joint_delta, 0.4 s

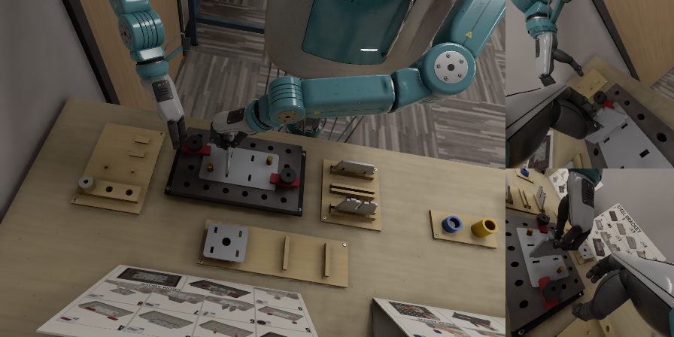R joints 13 91 -51 122 53 -20 21, 331 -362 156, 0 0 -100, 87 49 0, 56, tips 15 11 124, 21 83 126, 4 82 126. L joints 63 -15 -93 63 71 -46 -13, 333 -234 137, 0 1 -100, 0 100 1, 1, tips 15 -38 124, 24 -54 125, 6 -54 125. Torso joints 475. Base. Camera 766 -187 800, -49 2 -87, -12 99 10

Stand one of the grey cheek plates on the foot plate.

R500500500499501502499501t500499500i500500500m500500500 L473489495458505521457499t501488496i499506498m500507496 B500500500
